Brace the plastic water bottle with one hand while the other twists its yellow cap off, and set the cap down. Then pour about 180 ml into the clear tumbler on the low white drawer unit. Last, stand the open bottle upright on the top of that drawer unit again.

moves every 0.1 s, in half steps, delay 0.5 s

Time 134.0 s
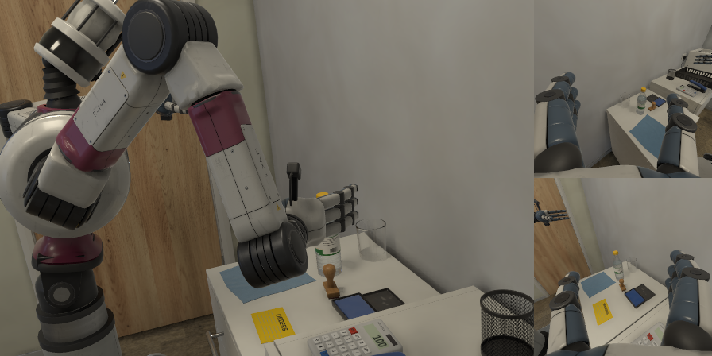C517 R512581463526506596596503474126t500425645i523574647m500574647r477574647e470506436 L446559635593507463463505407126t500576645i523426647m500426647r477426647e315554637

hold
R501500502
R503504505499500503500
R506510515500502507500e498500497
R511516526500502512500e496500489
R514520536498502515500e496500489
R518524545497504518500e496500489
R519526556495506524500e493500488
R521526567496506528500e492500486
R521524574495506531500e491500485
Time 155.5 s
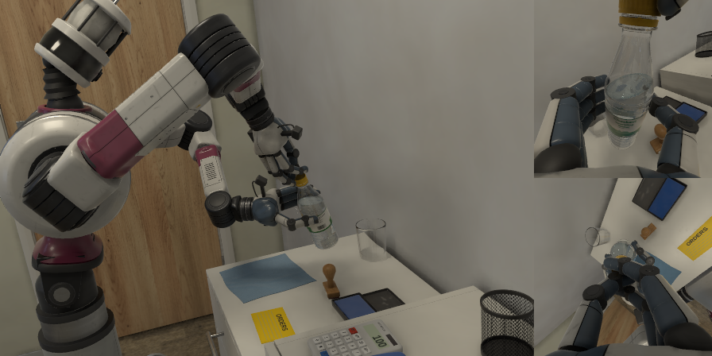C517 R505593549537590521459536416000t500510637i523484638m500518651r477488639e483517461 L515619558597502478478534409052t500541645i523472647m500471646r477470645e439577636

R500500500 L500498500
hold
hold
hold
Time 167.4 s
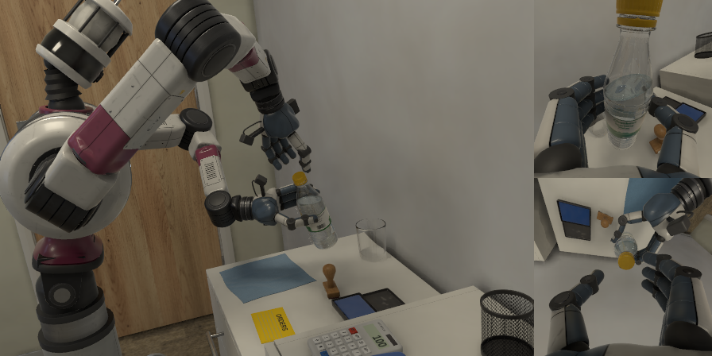C517 R508583547521593529458483589056t500462645i523536647m500536646r477536647e476508455 L515618558597502477478534408051t500540645i523472645m500471646r477470647e439577637

R508494505520598537500
R506496506517598536500e481480523
R506498506516600535500e480480526
R507498503517600532500
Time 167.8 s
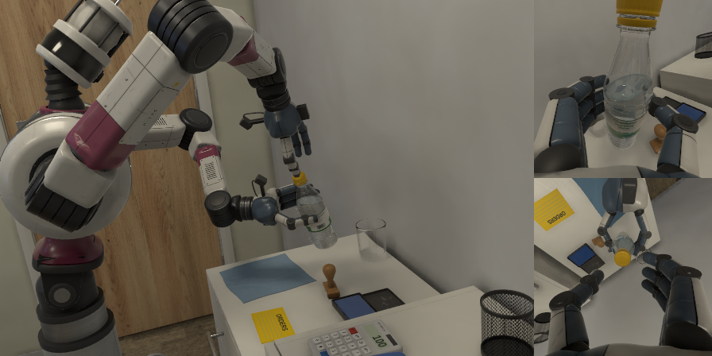C517 R512583547516594531543465583056t500462645i523536647m500536646r477536647e473505458 L516618558597502477478534408051t500540645i523472645m500471646r477470647e438577637

R504498502517600532500
R505496501515600533500
R506498499515600533500 Lr500517495
R506500499517600532500e473484530
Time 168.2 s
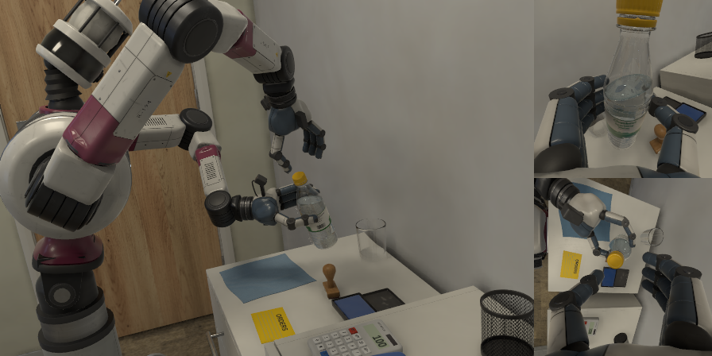C517 R513582547515594532590474535056t500462645i523536647m500536646r477536647e469500463 L516618559597502477478534408051t500540645i523472645m500471646r477470647e438577637

R506498499517600532500
R505498497516594530500
R502498499510560520500
hold
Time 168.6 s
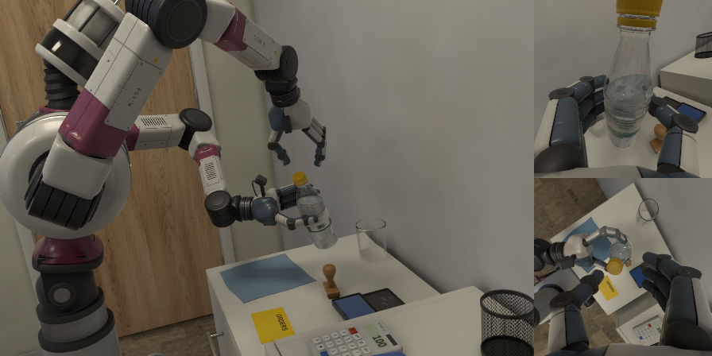C517 R514582546515594532592498461056t500462645i523536647m500536646r477536647e463495470 L515618559597502477478534408051t500540645i523472645m500471646r477470647e438577637

hold
hold
R500500500
hold
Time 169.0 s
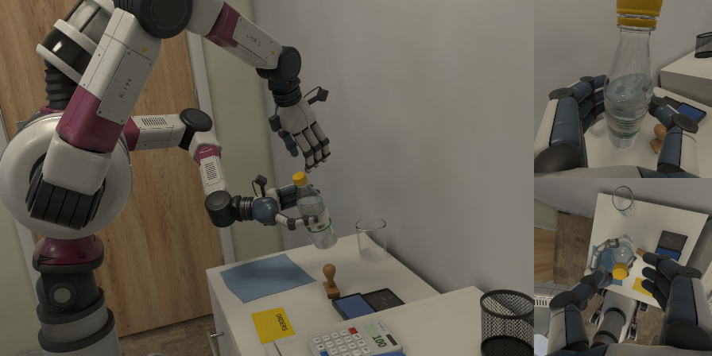C517 R513582546516594531550520416056t500462645i523536647m500536646r477536647e458493476 L515618559597502477478534408051t500540645i523472645m500471646r477470646e438577637

hold
R500502500
hold
hold
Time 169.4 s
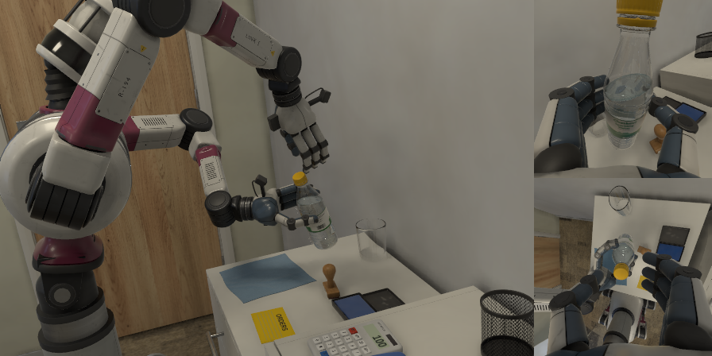C517 R513582546516594531549520415056t500462645i523536647m500536646r477536647e457493476 L515618559597502477478534408051t500540645i523472645m500471646r477470646e438577637

hold
R492512502502512499500t500503500i500498500m500499500r500499500
R483526507502522496500t500511498i500494499m500494499r500494499
R481538511502526496500t500504500i500498500m500498500r500498500
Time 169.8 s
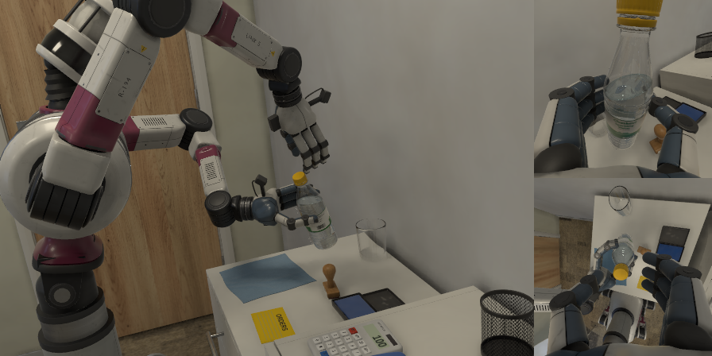C517 R514583546516594531549520415056t500462645i523536647m500536646r477536647e458493476 L515618559597502477478534408051t500540645i523472645m500471646r477470646e438577637

R486542511502524496500t500513497i500493499m500493499r500492499
R496538509501514497500t500497501i500500501m500501501r500501501
R501528509i500501500r500501500
R503516505
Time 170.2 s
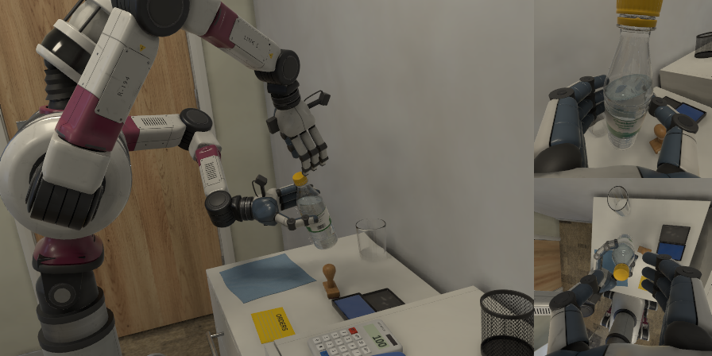C517 R512586546519593531543520412052t500465645i523534647m500534646r477534646e455492479 L515618558597502477478534408051t500540645i523472645m500471646r477470646e438577637

Rm500501500
hold
R497498499
R497500499500502500500t500504500i500496500m500496500r500496500
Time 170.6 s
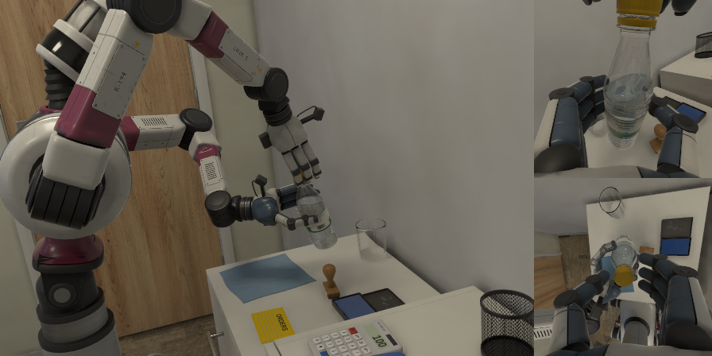C517 R510593549524593529533520408046t500469644i523532647m500532647r477532647e453493486 L515618558597502477478534408051t500540645i523472645m500471646r477470646e438577637

R500500500t500505500i500495500m500495500
R500500500500500500500t500505500i500495500m500495500r500495500
Rt500505500i500495500m500495500r500495500
Rt500505500i500495500m500495500r500496500
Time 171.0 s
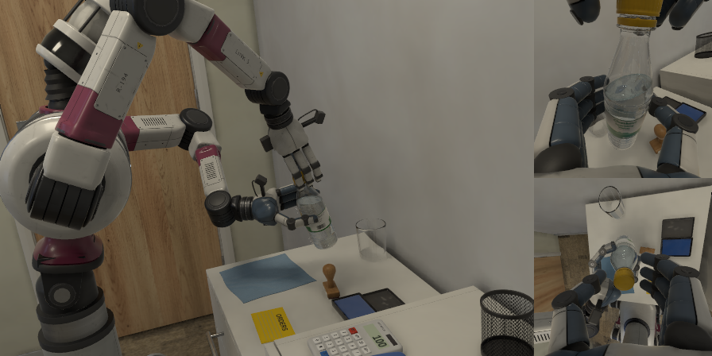C517 R511594549524593529533520408049t500466645i523533647m500533647r477533646e453493487 L515618559597502477478534408051t500540645i523472645m500471646r477470646e438577637

Rt500506500i500495500m500495500r500496500 Li500515496
Rt500506500i500495500m500495500r500496500
Rt500505500i500495500m500495500r500496500
Rt500505500i500495500m500495500r500496500
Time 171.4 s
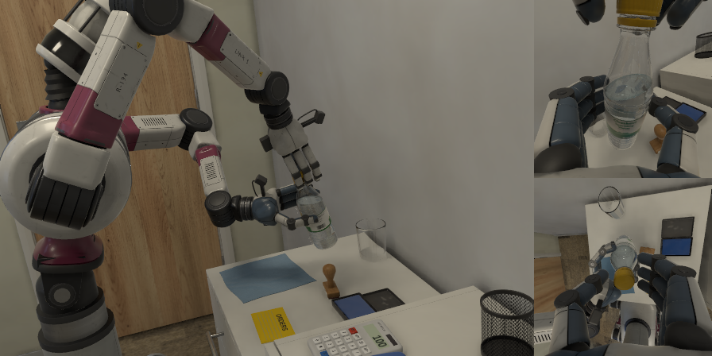C517 R511594549524593529533520408040t500470645i523528647m500528647r477528646e453493487 L515618559597502477478534408051t500540645i523472645m500471646r477470646e438577637

Rt500505500i500495500m500495500r500496500
Rt500505500i500495500m500500499r500496500
Rt500500499i500495500m500500499r500496500
Rt500500499i500495500r500496500
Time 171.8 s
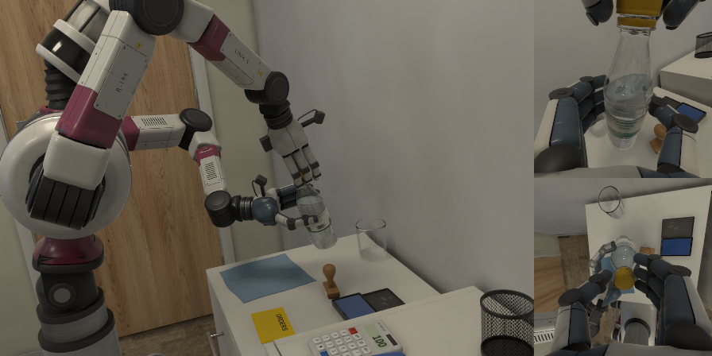C517 R511594549524593529533520408028t500477645i523522647m500522647r477523646e453493487 L515618558597502477478534408051t500540645i523472645m500471646r477470646e438577637

Ri500495500r500501500
Ri500495500r500501500
Ri500495500
Ri500495500
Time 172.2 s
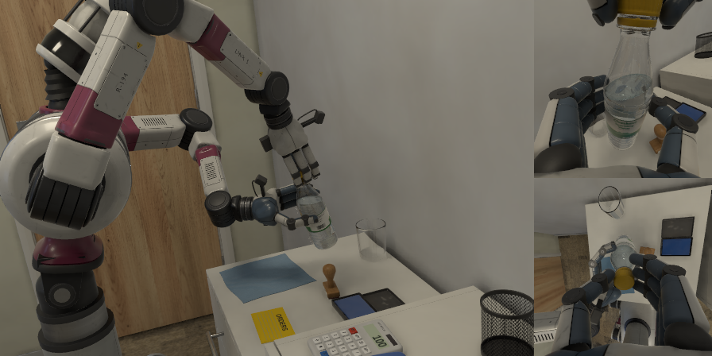C517 R511594549524593529533520408025t500479645i523516647m500522647r477519646e453493487 L515618558597502477478534408051t500540645i523472645m500471646r477470646e438577637

Ri500495500
Ri500495500
Rt500509497i500496498m500495499r500495499
Rt500516494i500494496m500492497r500492497
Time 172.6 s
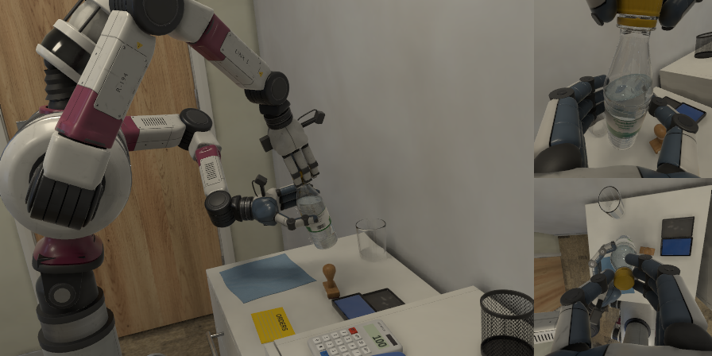C517 R511594549524593529533520408026t500478645i523511647m500522646r477520647e453493487 L515618558597502477478534408051t500540645i523472645m500471646r477470646e438577637

Ri500496497m500492498
Rt500516494i500496498m500490497r500490497
Rt500518492i500496498m500488496r500489496
Rt500519491i500496498m500486496r500487496
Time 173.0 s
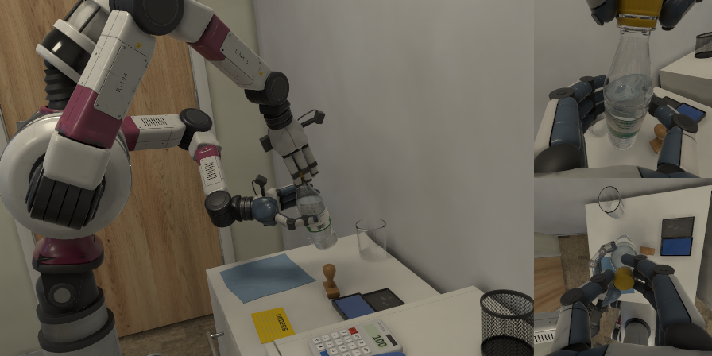C517 R511594549524593529533520408025t500479645i523505646m500522646r477519647e453493487 L515618558597502477478534408051t500540645i523472645m500471646r477470646e438577637

Rt500520491i500496498m500485495
Rr500486495
hold
hold
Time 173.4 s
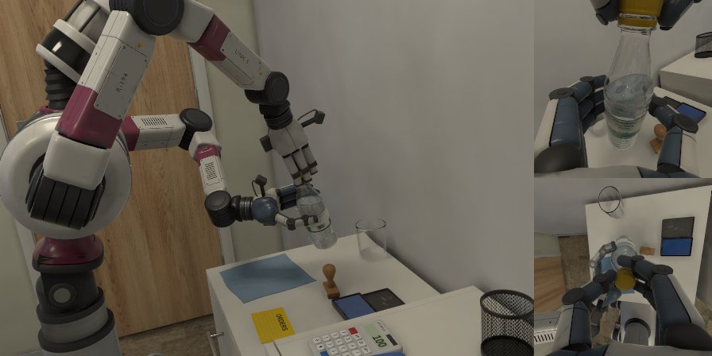C517 R511594549524593529533520408022t500482644i523500643m500522646r477519646e453493487 L515618558597502477478534409051t500540645i523472645m500471646r477470646e439577637

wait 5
R498498501498488497500
R498498501493476492500
R497498502492470491500
R497498502491466489500t500521490i500498500m500483495r500484495
R497498502493464488500t500524488i500497499m500481494r500482494e513502483
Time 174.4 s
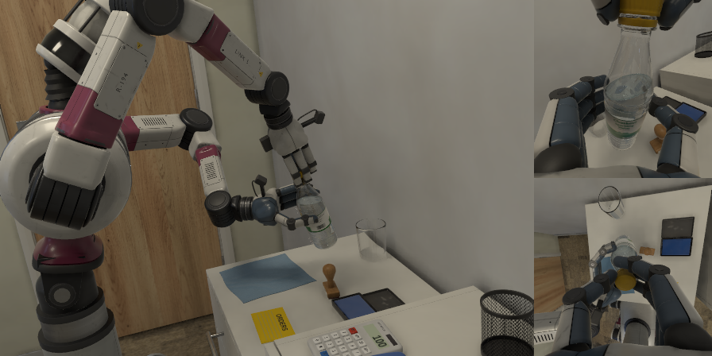C517 R511594549524593529533520408021t500483644i523496641m500522646r477519646e453493487 L515618558597502477478534409051t500540645i523472645m500471646r477470646e439577637

R497498502491462489500t500527486i500496498m500479493r500481493
R495498503490458487500 Li500513497m500514497r500517495
R495500503489452486500t500526486r500480492
R494500501487444482500
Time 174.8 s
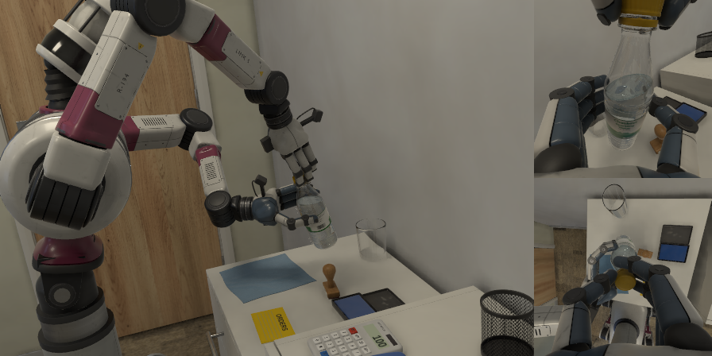C517 R511594549524593529549514414021t500483644i523496641m500522646r477519646e454493486 L515618559597502478478534408051t500540645i523472645m500471646r477470646e439577637

R494498501486438480500
R491498501482428478500e521508473
R490500499480420475500e527512470
R492502498479412473500
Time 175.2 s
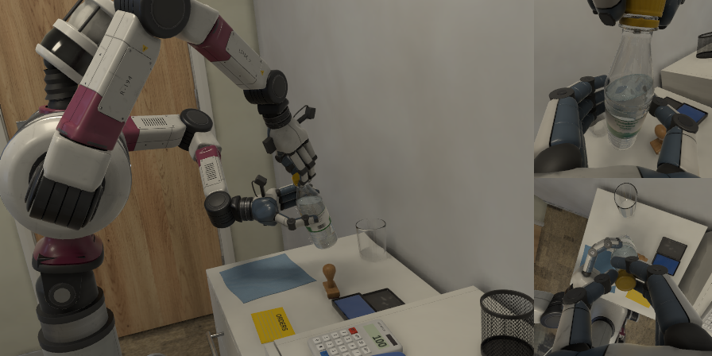C517 R511594550524592529572503430019t500484643i523493640m500521646r477519647e457494483 L515618559598502479479534408051t500541645i523473645m500472645r477471646e439577636

R492500495476406472500
R492502495475404470500
R494502494475404470500
R493502492475404470500e533524462
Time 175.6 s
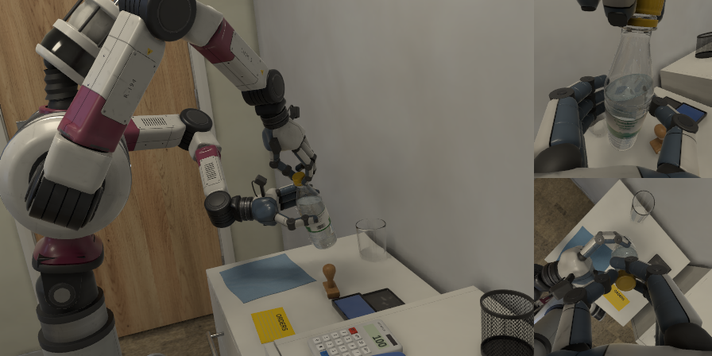C517 R510594550524592530595484473019t500484643i523492639m500521647r477519647e461495478 L515618558597502478478534408051t500541645i523472645m500471646r477471646e438577637

R496502493476406472500
R498502492476406472500
R499500491475404470500
R499500491475404470500
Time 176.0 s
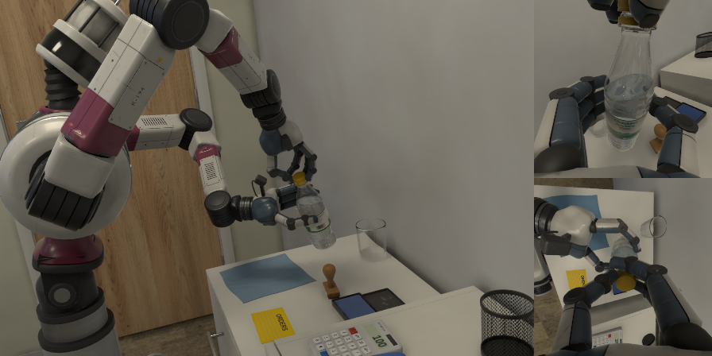C517 R509594551524592530578463550019t500484643i523492639m500521647r477519647e466498472 L515618558597502477478534409051t500541645i523472645m500471646r477471646e438577637

R502500492475404470500t500525487m500480492r500479491e528530469
R506500494474404469500
R506498494474404469500
R505498497475406470500e521528485
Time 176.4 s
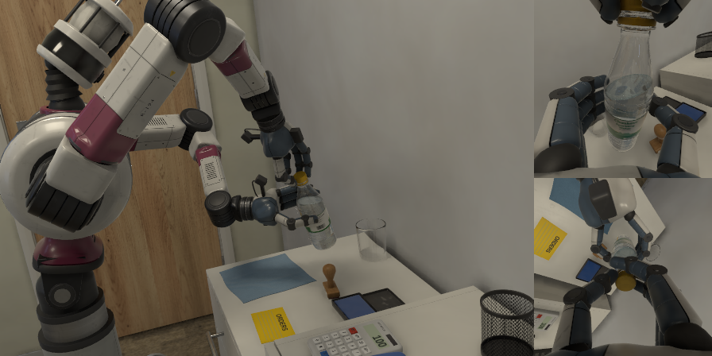C517 R508594550523592530517465592019t500484643i523492639m500521647r477519647e473504465 L515618559597502477478534408051t500541645i523472645m500471646r477471646e439577637

R508498498475406470500
R510498497474404469500
R506496499474404469500e516524488
R505496501474404469500
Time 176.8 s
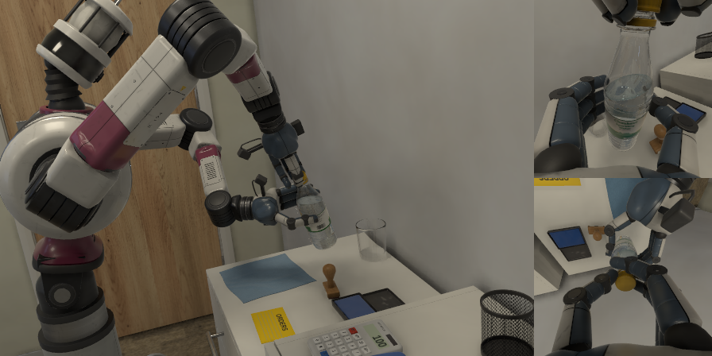C517 R508594550523593530453483587019t500484643i523492639m500521646r477519647e478509459 L516618559597502477478533408051t500540645i523472645m500471646r477471646e438577637

R508496502474404469500
R508496505475404470500
R504494507477404469500e512520497
R503494505476404468500e511518496
